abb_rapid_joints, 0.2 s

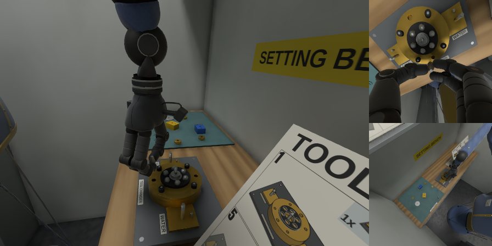R joints 131 58 -128 140 -72 11 -51, 506 -320 82, 0 1 -100, -79 -61 -1, 4, tips 0 -16 158, 15 13 161, -15 9 159. Torso joints 617. Camera 394 -649 328, 49 79 -37, 86 -51 5
MoveAbsJ [130.8,57.9,-128.3,139.9,-72.4,11.1,-51.1], vmax, fine, tool0;
g_MoveTo 4.1;
Set_thumb [0.0,-15.5,158.4];
Set_index [15.2,13.4,160.9];
Set_middle [-15.2,8.8,159.3];
Set_torso [617.1];

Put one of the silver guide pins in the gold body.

MoveAbsJ [130.1,58.4,-129.0,139.7,-72.9,9.8,-51.9], vmax, fine, tool0;
g_MoveTo 0.2;
Set_thumb [0.0,-14.0,157.8];
Set_index [15.2,9.5,158.9];
Set_middle [-15.2,8.4,159.3];
